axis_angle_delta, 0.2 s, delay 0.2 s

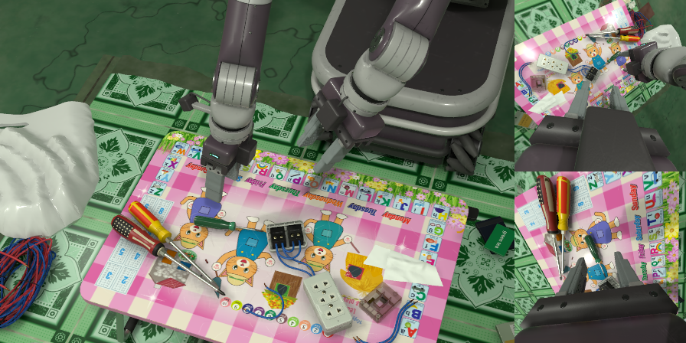R 609 -211 346, 16 -15 -98, -98 10 -17, 51. L 613 -39 496, 21 -46 -86, -65 -73 23, 40. Camera 1347 201 1429, -56 -26 -78, -34 94 -7

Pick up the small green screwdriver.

right position: 2.0 0.5 -0.6; rotation: -0.36 -0.21 0.91 12.5
left position: 0.0 0.0 0.0
